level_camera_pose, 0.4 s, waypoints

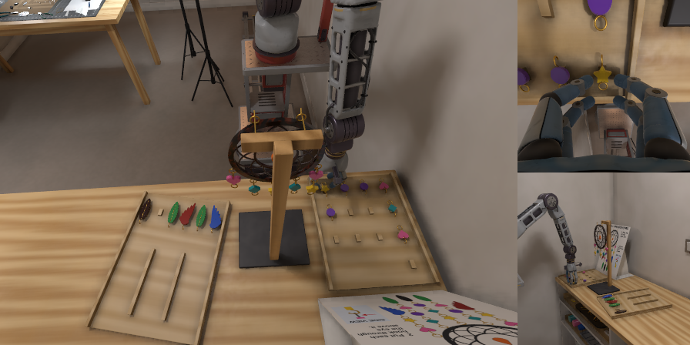R 197 714 445, 0 100 0, -100 0 -6, 29, tips 18 -22 147, 18 23 147, -18 22 147, -18 -22 147. Base. Camera 1551, -2 83 56, 100 2 0
R549679361500600500400500494029t500500500i500500500m500500500r500500500 B500500500

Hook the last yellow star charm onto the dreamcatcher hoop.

R550681361500600500400500494029t500501500r500499500
